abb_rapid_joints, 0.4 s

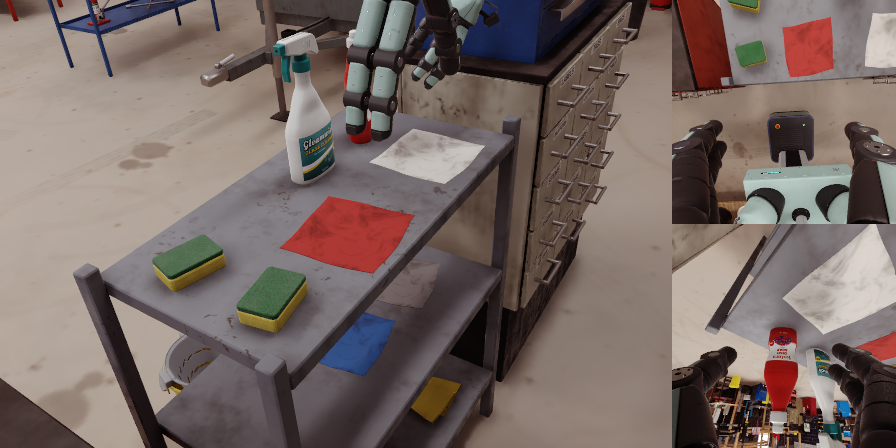R joints 35 42 25 60 -20 65 -172, 786 -436 1051, 47 39 -79, -64 77 0, 124, tips 0 -74 177, 15 72 178, -15 72 178. L joints -41 25 -12 79 -45 104 89, 530 47 1221, 0 0 -100, 0 -100 0, 152, tips 0 92 177, 15 -91 178, -15 -91 178. Torso joints 509. Camera 217 606 1478, 51 -65 -56, -82 -57 -8
T_ROB_R: MoveAbsJ [35.0,42.2,25.0,60.1,-19.7,64.7,-171.7], vmax, fine, tool0;
T_ROB_R: g_MoveTo 123.6;
T_ROB_R: Set_thumb [0.0,-73.9,176.6];
T_ROB_R: Set_index [15.2,72.3,177.8];
T_ROB_R: Set_middle [-15.2,72.3,177.8];
T_ROB_L: MoveAbsJ [-40.5,25.3,-12.0,79.3,-45.0,104.0,88.6], vmax, fine, tool0;
T_ROB_L: g_MoveTo 152.3;
T_ROB_L: Set_thumb [0.0,92.1,176.5];
T_ROB_L: Set_index [15.2,-90.6,178.0];
T_ROB_L: Set_middle [-15.2,-90.6,178.0];
Set_torso [508.6];

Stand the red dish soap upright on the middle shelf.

T_ROB_R: MoveAbsJ [32.2,45.6,24.1,56.7,-20.6,64.0,-169.9], vmax, fine, tool0;
T_ROB_R: g_MoveTo 111.1;
T_ROB_R: Set_thumb [0.0,-68.9,176.7];
T_ROB_R: Set_index [15.2,64.9,177.7];
T_ROB_R: Set_middle [-15.2,64.9,177.7];
